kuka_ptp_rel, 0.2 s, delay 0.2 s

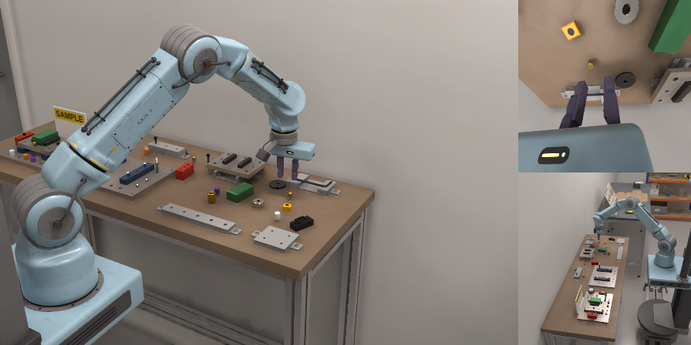R joints 28 46 12 83 -25 60 -38, 621 -206 72, 2 2 -100, -15 99 2, 25. Torso joints 529. Base. Camera -611 -850 743, 78 45 -43, 50 -87 0

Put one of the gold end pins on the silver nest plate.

PTP_REL {A1 -0.17, A2 1.06, A3 -0.81, A4 -0.09, A5 0.58, A6 -1.23, A7 2.31}
GRIP(21.4)
